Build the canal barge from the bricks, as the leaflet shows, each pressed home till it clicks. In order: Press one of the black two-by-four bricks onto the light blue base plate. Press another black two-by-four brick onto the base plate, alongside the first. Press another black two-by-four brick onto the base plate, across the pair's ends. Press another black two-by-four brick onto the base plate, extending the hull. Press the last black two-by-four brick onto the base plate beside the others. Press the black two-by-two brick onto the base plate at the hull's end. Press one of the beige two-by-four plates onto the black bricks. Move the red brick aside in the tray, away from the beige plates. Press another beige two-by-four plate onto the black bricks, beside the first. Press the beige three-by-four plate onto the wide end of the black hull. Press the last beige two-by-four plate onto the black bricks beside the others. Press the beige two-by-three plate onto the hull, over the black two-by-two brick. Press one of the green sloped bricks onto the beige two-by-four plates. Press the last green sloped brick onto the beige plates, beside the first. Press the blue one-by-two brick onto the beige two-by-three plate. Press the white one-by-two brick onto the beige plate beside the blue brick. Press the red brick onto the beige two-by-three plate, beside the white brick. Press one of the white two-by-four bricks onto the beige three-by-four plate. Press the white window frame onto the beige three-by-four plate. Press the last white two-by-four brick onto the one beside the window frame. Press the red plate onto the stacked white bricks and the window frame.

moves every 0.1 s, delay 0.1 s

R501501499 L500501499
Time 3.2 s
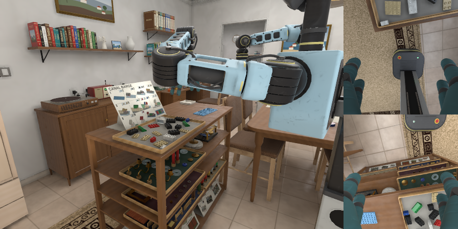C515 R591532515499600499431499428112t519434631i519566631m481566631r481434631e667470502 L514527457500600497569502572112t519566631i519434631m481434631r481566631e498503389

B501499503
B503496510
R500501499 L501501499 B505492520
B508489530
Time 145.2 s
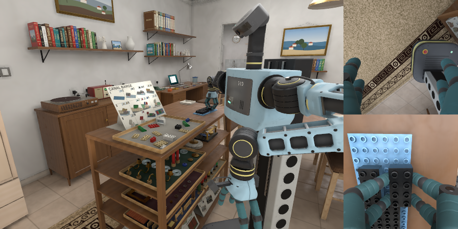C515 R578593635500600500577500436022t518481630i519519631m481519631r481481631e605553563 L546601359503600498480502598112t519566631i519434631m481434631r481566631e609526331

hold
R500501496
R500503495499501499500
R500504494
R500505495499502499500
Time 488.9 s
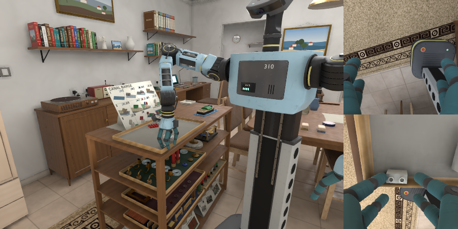C515 R493594463500600501551499586038t518473631i519527631m481527631r481473631e494492520 L609583350503600500436502577112t519566631i519434631m481434631r481566631e677510353

R498501497500501500500t500498501i500502500m500502500r500498500
R498501496500502499500
R498503494500503499500t500498500
R498505493500504499500
R498507494
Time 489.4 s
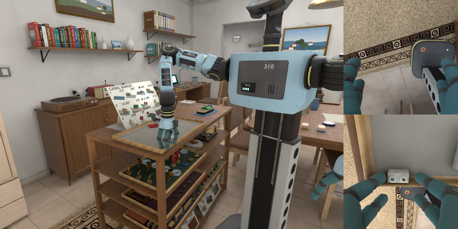C515 R493594463501600500553499585041t518471631i519529631m481529631r481471631e494492519 L609583350503600500436502577112t519566631i519434631m481434631r481566631e677510353

R498508495500503500500
R498508497
R498507498
hold
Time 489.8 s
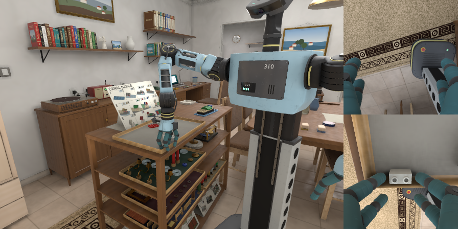C515 R493596462501600500555499583042t518471631i519529631m481529631r481471631e493493517 L609583350503600500436502577112t519566631i519434631m481434631r481566631e677510353

hold
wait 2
Rt500505500i500495500m500495500r500505500
hold
Rt500505500i500495500m500495500r500506500
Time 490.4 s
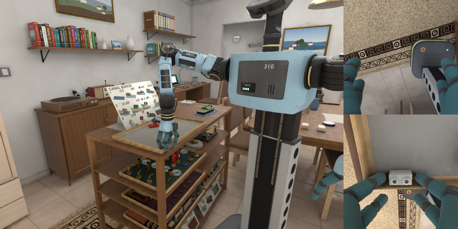C515 R493597462501600500555500583040t518472631i519528631m481528631r481472631e493493517 L609583350503600500436502577112t519566631i519434631m481434631r481566631e677510353

Rt500505500i500495500m500495500r500506500
Rt500505500i500495500m500495500
Rt500506498i500491497m500491497r500509497
Rt500513496i500480493m500481493r500519493
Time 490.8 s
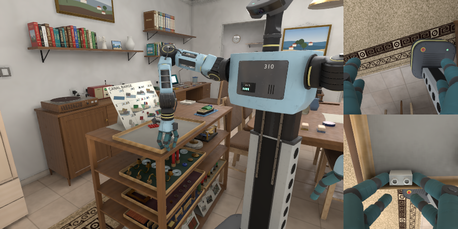C515 R493597462501600500555500583029t518478631i519523631m481522631r481479631e493493517 L609583350503600500436502577112t519566631i519434631m481434631r481566631e677510353

Rt500516493i500474489m500477490r500523489
Rt500513495i500478492m500485494r500515494
Rt500513496i500480493m500495498r500505498
Rt500510498i500483495m500499501r500501501
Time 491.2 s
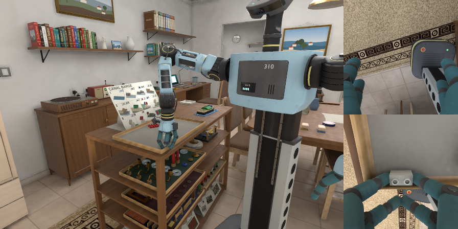C515 R493597462501600500555500583026t518480630i519522631m481506626r481494625e493493517 L609583350503600500436502577112t519566631i519434631m481434631r481566631e677510353

Rt500509498i500485495m500501501r500499501
Rt500508498i500487496m500502501r500498501
Rt500506498i500489497m500504501r500496501
Rt500505499i500491498m500506502r500494502
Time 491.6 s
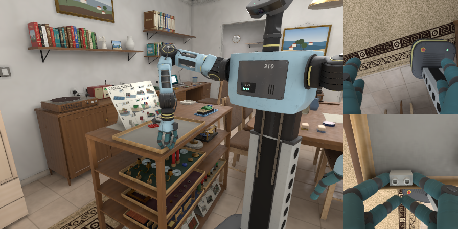C515 R493597462501600500555500583026t518479631i519522631m481508627r481492627e493493517 L609583350503600500436502577112t519566631i519434631m481434631r481566631e677510353

Rt500504499i500493498m500507502r500494502
R498500498m500505502
R498498498t500505499i500491498m500502501r500499501
R498495498t500506499i500489498m500498500r500502500
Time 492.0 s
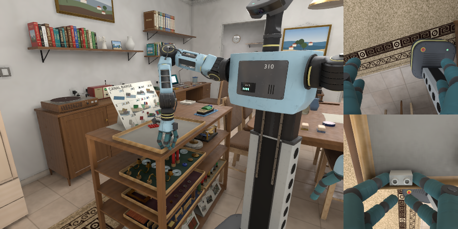C515 R493597462501600500555500583027t518479631i519522631m481514629r481487629e493493517 L609583350503600500436502577112t519566631i519434631m481434631r481566631e677510353

R498492498t500507498i500489497m500497499r500503499
R498489498r500502499
R497487499t500506498i500491497m500501500r500499500
R496486501t500504499i500492498r500497501
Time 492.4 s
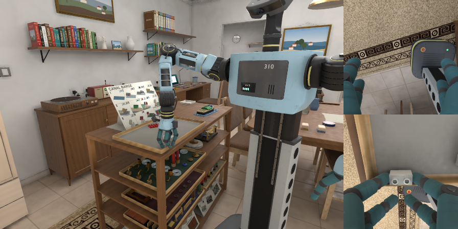C515 R493594462501600500556500583027t518479631i519522631m481512629r481489628e493492518 L609583350503600500436502577112t519566631i519434631m481434631r481566631e677510353

R496485504501500500500i500493498m500503501
R495484506
R495485508t500505499i500492498m500501500
R496487507i500491498m500499500r500501500
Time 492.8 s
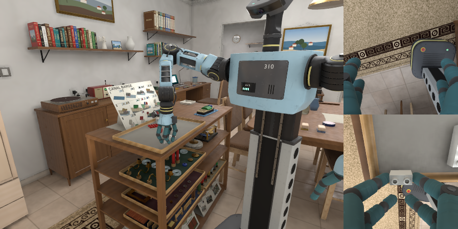C515 R492589463501600500555500583027t518479631i519522631m481514629r481486629e496491523 L609583350503600500436502577112t519566631i519434631m481434631r481566631e677510353

R497491505
R497495503
R497498500
Ri500492498m500501500r500499500
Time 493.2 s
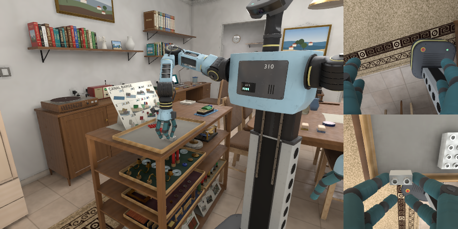C515 R491585466501600500555500583027t518478631i519522631m481514629r481487629e498492529 L609583350503600500436502577112t519566631i519434631m481434631r481566631e677510353

Rt500504499i500493498r500498500
Rm500502500
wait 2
Rt500505499i500491497m500498500r500502500 B500500496
Rt500506499i500490497 B500500485
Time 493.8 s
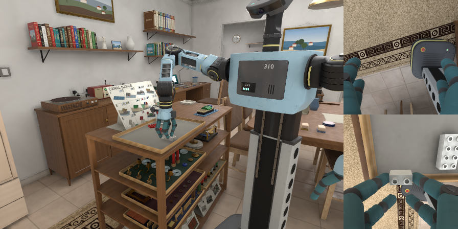C515 R491584467501600500555499583028t518478631i519522631m481515629r481485629e499492529 L609583350503600500436502577112t519566631i519434631m481434631r481566631e677510353

Rt500506498m500497499r500503499 B500500468
R498502497 B500500452
Rt500505499i500492498m500501500r500499500 B501500440
Ri500493498 B500500434
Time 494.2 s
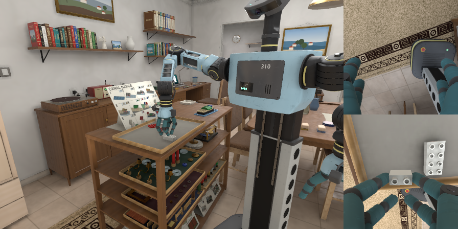C515 R491584477501600500562499578027t518479631i519522631m481513629r481488629e505492538 L599583350504600499443502582112t519566631i519434631m481434631r481566631e668509348

Ri500492498 B499500432
B498499435
B499499441
Ri500493498 B499499452
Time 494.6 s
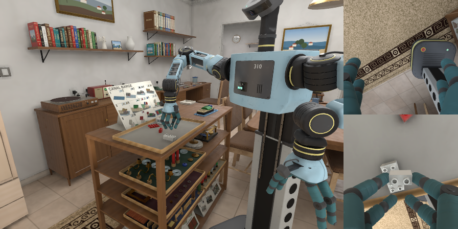C515 R498584498501600500576499564027t518478631i519522631m481514629r481487629e523492557 L578583353503600499461502592112t519566631i519434631m481434631r481566631e646509339

Rm500501501 B499500466
Rt500504499r500499501 B500500483
Ri500494498m500501501
Rm500501500r500498501
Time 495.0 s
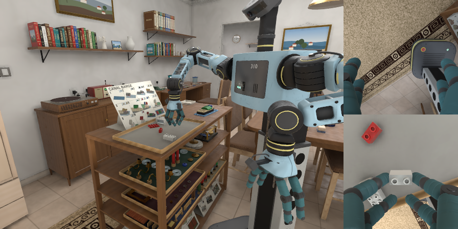C515 R502584510501600500583499556027t518478631i519522631m481515630r481486629e534492565 L566583357503600498471503596112t519566631i519434631m481434631r481566631e633509335

Rm500501500
hold
hold
hold
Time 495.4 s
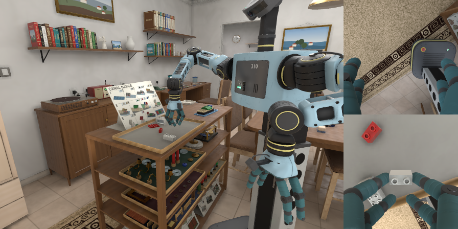C515 R502584510501600500583499556028t518478631i519522631m481516630r481485630e534492565 L567583357503600498471502596112t519566631i519434631m481434631r481566631e633509335

hold
Rr500501500e512514512
R497502497m500499500e515528517
Re518539520
Re519542520
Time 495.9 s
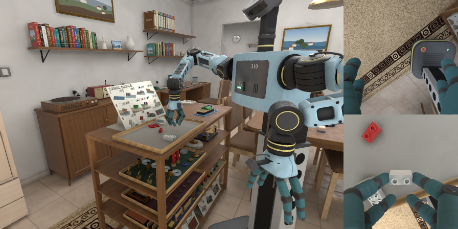C515 R502584510501600500583499556028t518478631i519522631m481516630r481485630e534494566 L567583357503600499471502596112t519566631i519434631m481434631r481566631e633509335

R498502498e520541519
R498501498m500501500r500499500e520538517
R498501499501502500500i500494499 Le503497501
R498500499500505500500t500503499m500502500r500498500e517525513
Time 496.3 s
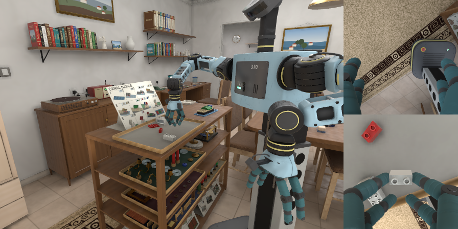C515 R502584510501600500583499556028t518478631i519522631m481515630r481486630e536502569 L567583357503600498471502596112t519566631i519434631m481434631r481566631e633509335

R498499499500510500500m500501500r500499500
R499499500500516500500t500504499
R500498501500521500500t500505498i500492497m500498499r500502499
R502497502500523500500t500506498i500491497m500497499r500503499
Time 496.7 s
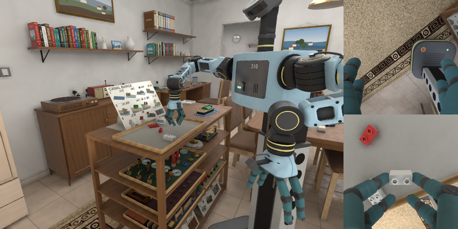C515 R502584510501600500587499549028t518478631i519522631m481517630r481484630e537505571 L566583357503600498471502596112t519566631i519434631m481434631r481566631e633509335

R503497504500524500500i500490497r500504499
R504497507500524500500t500507499i500488497m500495499r500505499
R505497509500525500500t500508498r500504498
R507496511501525500500t500507498r500503499
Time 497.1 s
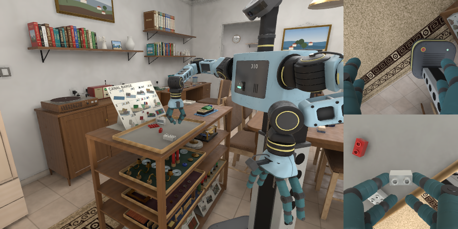C515 R504582513501600500597499525027t518479631i519522631m481514629r481488629e541509573 L567583357503600499471502596112t519566631i519434631m481434631r481566631e633509335

R508496513501525499500t500506498i500490497m500501500r500499500
R509497515501525499500t500504499i500492498m500503501r500497501e544542509
R511498517500524499500i500493498m500504501r500495501
R512497519500524500500m500504501r500496501
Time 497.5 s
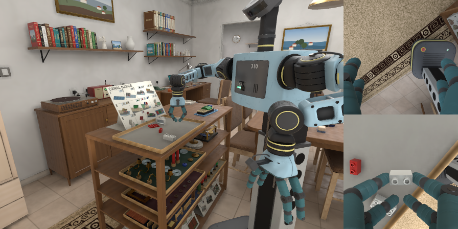C515 R507580518501600499600499494027t518479631i519522631m481513629r481488629e553521577 L567583357503600499471502596112t519566631i519434631m481434631r481566631e633508335

R513497522501524500500m500502501r500498501
R515498524501525500500t500505499i500491498m500499500r500501500
R516498527501525499500t500506498i500490497m500498499r500502499
R517497529501525499500
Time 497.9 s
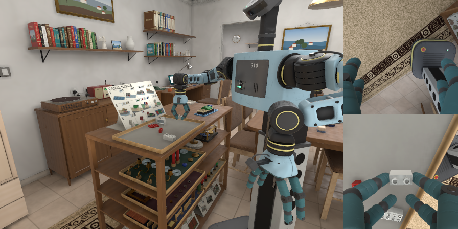C515 R511579525500600498596500472027t518478631i519522631m481515630r481486629e563529577 L567583357503600499471502596112t519566631i519434631m481434631r481566631e633508335

R517497531501524499500t500506499r500501500
R518498532501524499500
R519499532501524499500t500506499m500499500r500501500
R520499532501525499500e551513485
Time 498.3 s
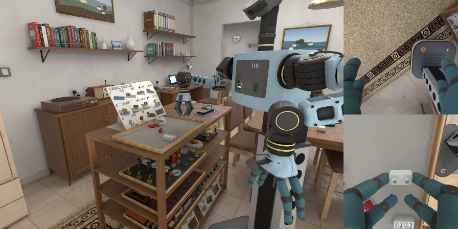C515 R516578535500600498585499447027t518478631i519522631m481513629r481487629e578538574 L567583357503600499471502596112t519566631i519434631m481434631r481566631e633508335

R520499533502525499500t500505498i500492497m500501500r500499500
R519498533502525500500t500504499i500493498m500502501r500498501
R518497533502525500500i500494498m500503501r500497501
R519497533501524499500i500492498m500501500r500499500
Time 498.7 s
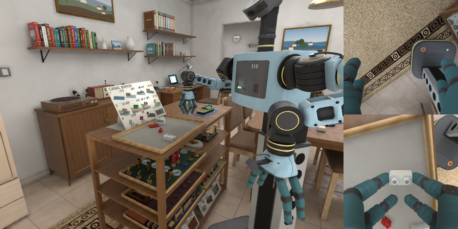C515 R523577546500600498568499427027t518479631i519522631m481513629r481487629e590541570 L567583357503600499471502596112t519566631i519434631m481434631r481566631e633509335

R520498533501524499500t500505499
R520498534501524499500m500499500r500501500
R520498534501525500500t500506499i500491498r500502500
R520498534501525499500m500499500
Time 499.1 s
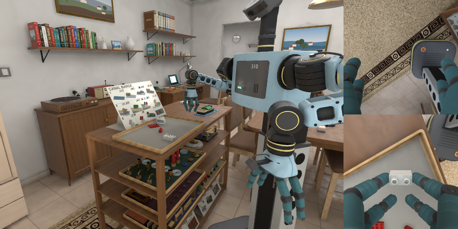C515 R529576557500600498546499411027t518478631i519522631m481514629r481486629e600544565 L567583357503600499471502596112t519566631i519434631m481434631r481566631e633509335

R520498533501525499500r500501500
R520499533501524499500t500504498i500493498m500501500r500498500
R519499533501524500500t500503499i500494499m500503501r500497501
R519499532501524500500i500495499m500504501r500496501
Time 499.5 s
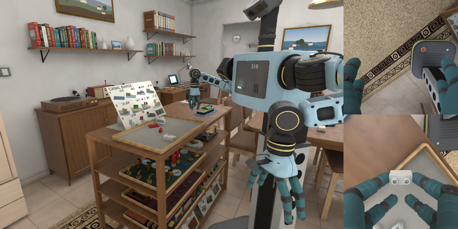C515 R537575569500600499518499402027t518479631i519522631m481514629r481487629e608545559 L567583357503600499471502596112t519566631i519434631m481434631r481566631e633509335

R519500532501525500500t500504499i500494498m500502500r500499500
R520500532501525500500t500505499i500491498m500498500r500501500
R521500532500525499500t500506498i500490497m500497499r500503499
R521500532500525499500i500490497m500496499r500504499
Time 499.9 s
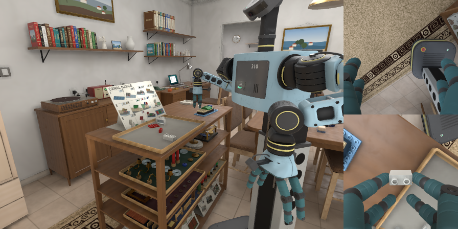C515 R542575578499600499494499400027t518478631i519522631m481516630r481485630e610546557 L567583357503600499471502596112t519566631i519434631m481434631r481566631e633509335

R520500532501524499500r500502499
R520499532501524500500m500499500
R519499532501524500500t500505499i500491497
R519498532501525500500
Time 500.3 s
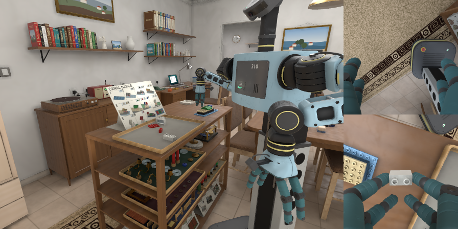C515 R549575589499600499468498405027t518479631i519522631m481513629r481488629e612546555 L567583357503600499471502596112t519566631i519434631m481434631r481566631e633509335

R519499532501525499500
R519499532501525499500i500492498
R520499531501524499500r500499500
R520499532501524500500
